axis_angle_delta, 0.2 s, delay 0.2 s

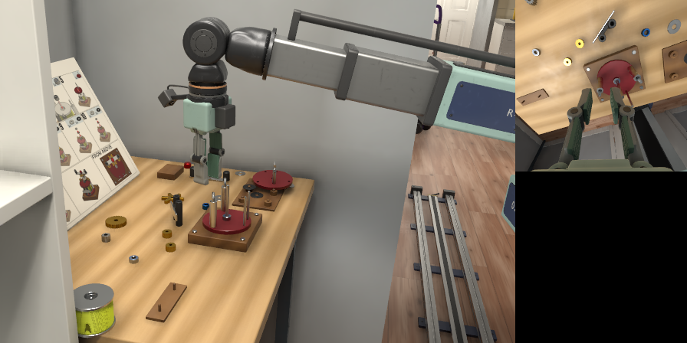R 717 13 129, -1 0 -100, -44 -90 1, 26. Base. Camera 557 847 466, 8 -93 -36, -99 -10 4

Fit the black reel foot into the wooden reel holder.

position: 2.6 -1.8 -0.9; rotation: -0.01 0.00 -1.00 48.0; gripper: 5.3
base: 0.0 0.0 0.0
